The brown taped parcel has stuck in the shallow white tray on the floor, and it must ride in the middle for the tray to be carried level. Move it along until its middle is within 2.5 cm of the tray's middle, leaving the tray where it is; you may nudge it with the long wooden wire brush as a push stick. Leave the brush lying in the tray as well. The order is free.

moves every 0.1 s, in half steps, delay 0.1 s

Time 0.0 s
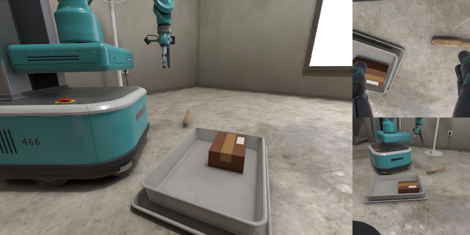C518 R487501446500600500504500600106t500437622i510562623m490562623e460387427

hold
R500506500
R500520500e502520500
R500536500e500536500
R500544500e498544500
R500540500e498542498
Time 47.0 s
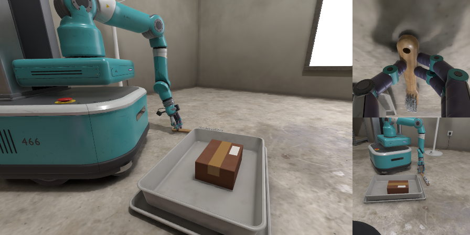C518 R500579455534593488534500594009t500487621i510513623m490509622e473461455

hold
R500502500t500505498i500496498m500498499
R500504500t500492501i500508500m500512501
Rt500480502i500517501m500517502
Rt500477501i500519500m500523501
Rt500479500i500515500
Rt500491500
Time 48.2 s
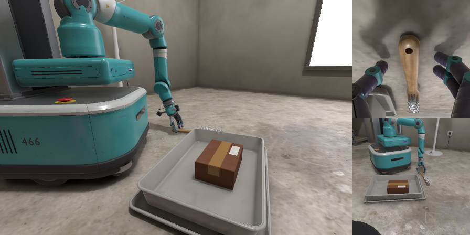C518 R500579455534593488534500594055t500464622i510534623m490534623e473461455

R500494500
R500492500500500502500
R500490500501500504500
R504486499501500504500
R509482496503500507500
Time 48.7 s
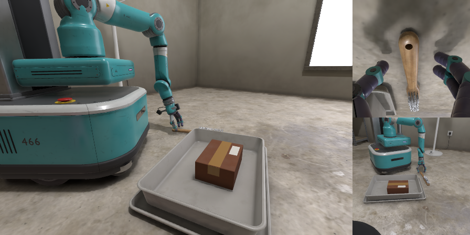C518 R500577455532594488534500594055t500465622i510534623m490534623e474459455

R514478492503500507500
R518478489502500509500
R522478490502500509500
R525482488502500509500
R527484489503500507500
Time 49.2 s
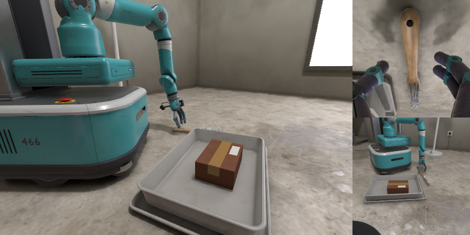C518 R505571453525596491534500594055t500465622i510534623m490534623e479452449

R531486488503500507500
R533486488502502509500
R533490488502500509500
R531492486502500509500
R534494484502500509500
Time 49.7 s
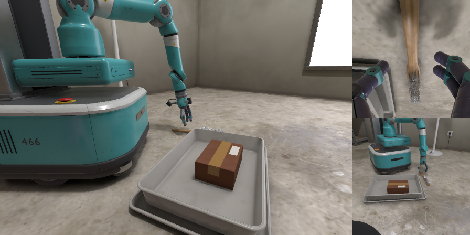C518 R512569450519598493535500594055t500465622i510534623m490534623e483451443

R534494484502500509500
R533498486502500509500
R533500488502500509500
R533502488505500507500
R532504490505498507500
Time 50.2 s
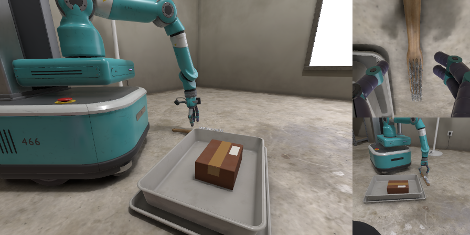C518 R520568446511599495535501594055t500465622i510534623m490534623e487452436

R531504490502498509500
R531506490502500509500
R527508489503500507500
R524510490503500507500
R520510492503500507500
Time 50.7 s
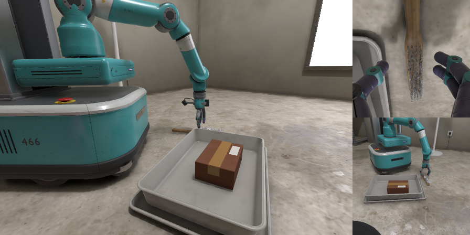C518 R528569444505600498535500594055t500465622i510534623m490534623e490458431

R515508495503500507500
R509508496
R505506497502500502500
R503504496
hold
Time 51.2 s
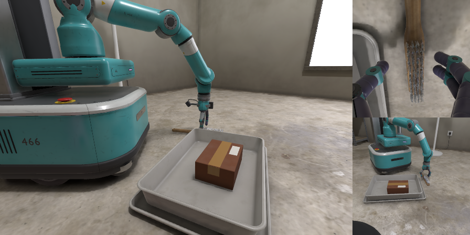C518 R530571442500600500535500594055t500465622i510534623m490534623e490464428

hold
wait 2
R502502500
R502504500t500501500i500499500m500499500
R500506502
R498508502t500502500
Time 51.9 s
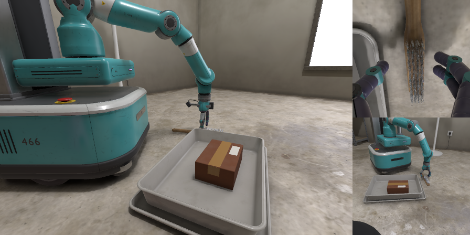C518 R531572442500600500535500594054t500465622i510534623m490534623e490465427

R500510502t500506500i500496500m500496500
R500512502t500501500i500499500m500499500
R500512502t500501500i500499500m500499500
R500512502t500499500
R502512502t500501500i500499500m500499500
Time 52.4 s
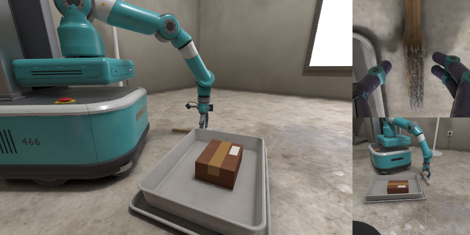C518 R530575443500600500535500594049t500468622i510532623m490532623e490468428

R500512502
R500510502
R500510502t500502500i500499500m500498500
R500514500t500506499i500496499m500496499
R500516500t500502500i500498500m500499500
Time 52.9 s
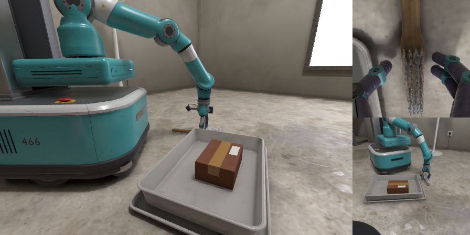C518 R530577443500600500535500594047t500469622i510531623m490531623e489472428

R502512502t500499500m500499500
R500512502t500498500
R502508500
R500506498
hold
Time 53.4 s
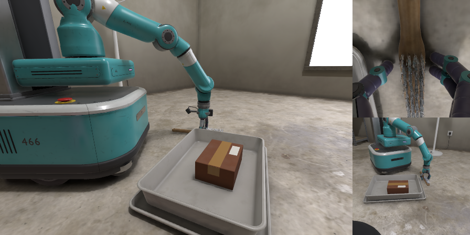C518 R531581443500600500535500594044t500470622i510529623m490529623e488476427

R500502500
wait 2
Rt500501500i500499500m500499500
Rt500505500i500495500m500495500
hold
Rt500505500
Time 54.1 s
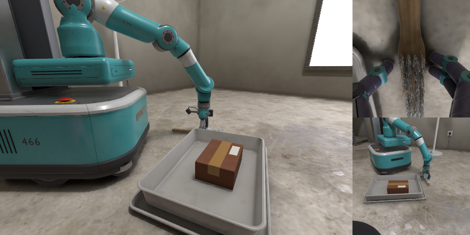C518 R531581443500600500535500594042t500472622i510528623m490528623e488477427

Rt500505500i500495500m500495500
Rt500505500
Rt500504500i500495500m500495500
Rt500504500i500495500m500495500
Rt500504500i500495500m500500501
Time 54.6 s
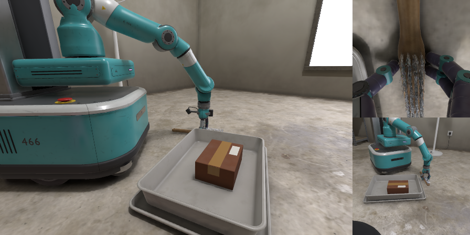C518 R531581443500600500535500594029t500479622i510523623m490522623e488477427

Rt500499500i500498500
Rt500506498i500495499m500494499
Rt500515494i500488496m500487496
Rt500523489i500482493m500481493
Rt500522490m500481493
Ri500482494
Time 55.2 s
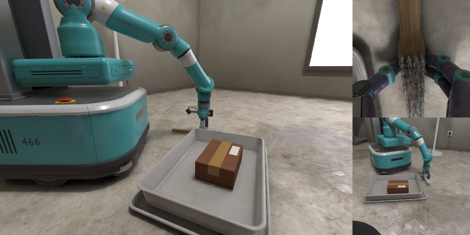C518 R531581443500600500535500594024t500482621i510520623m490521623e488477427

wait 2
R498496500
R498492500
R500484500
R500478498
R502468498
R503462496
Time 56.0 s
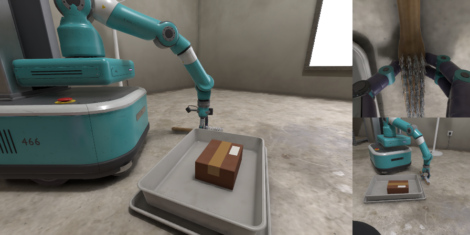C518 R530578443500600500535500594024t500482621i510520623m490521623e489473427

R503454493
R503452486500500502500
R501448482500502502500
R502448478500504502500
R503450474502506502500
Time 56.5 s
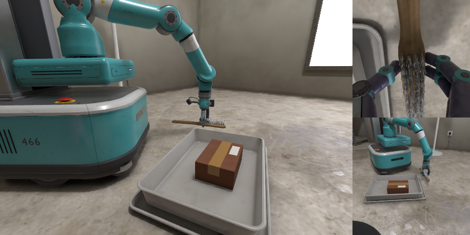C518 R531567441500600500535500594024t500482621i510520623m490521623e491460427

R506456471502508502500
R507460465501508504500
R507464463501508504500
R508470461501510504500
R508474461501512504500
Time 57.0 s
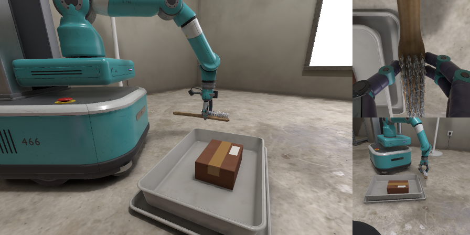C518 R532556433498600502541499591024t500482621i510520623m490520623e493448421

R506480460501512504500
R508486461501512504500
R508492461503512505500
R508498459503512505500
R506502456502512502500
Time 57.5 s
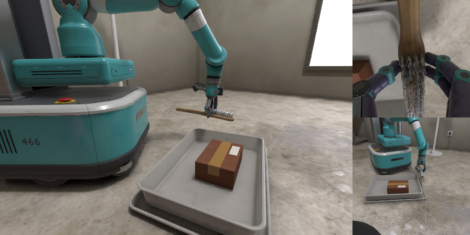C518 R534551423495600504551499586024t500482621i510520623m490521623e494445413

R504506458502512502500
R504508460503514505500
R507510463503514505500
R509514465501514504500
R508522467501514504500
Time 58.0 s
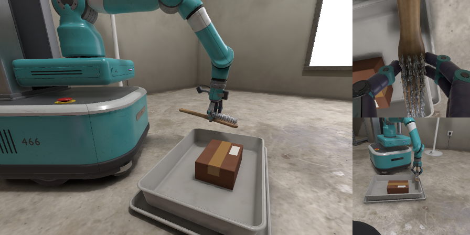C518 R535553412492599507560499580024t500482621i510520623m490520623e495448406

R508526471503514505500
R507528475503514505500
R506528481504514503500
R505528487502512502500
R504526491502510502500
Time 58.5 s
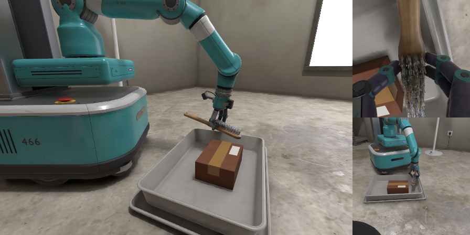C518 R537560405489599511570500572024t500482621i510520623m490520623e496458400

R505522493
R505518495500504500500
R503514496
R502510498
R502506498
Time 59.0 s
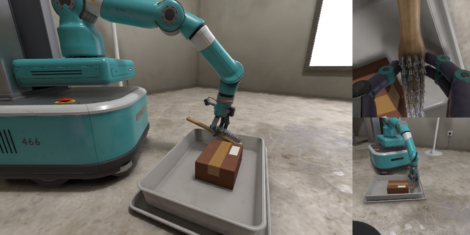C518 R538565403488599512574500568024t500482621i510520623m490520623e495466399

hold
R500500500
hold
hold
R498500500
R494500497
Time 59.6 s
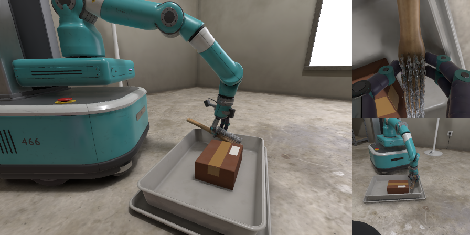C518 R538566403488599512574500568024t500482621i510520623m490520623e494468399

R491500492
R488500490
R486500489
R486500489
R486500489
